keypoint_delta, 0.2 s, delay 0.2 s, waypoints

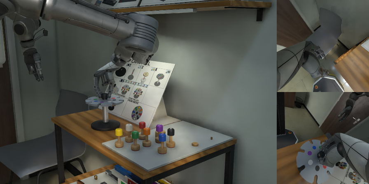R -147 294 1266, 1 100 -1, -91 2 40, 20, tips 15 31 134, 26 68 135, 6 67 135, -11 47 60. L -469 238 1434, 37 86 -34, 37 -47 -80, 49, tips 13 -18 134, 26 -84 136, 7 -84 136, -11 -43 72. Base. Camera 1238, 0 22 98, 100 1 0

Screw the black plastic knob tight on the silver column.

R502500499479502503515500504t500514496i498491497m500494498r500500500 L500500500498503505501498497t500500500i501500500m500500500r500500500 B500500500
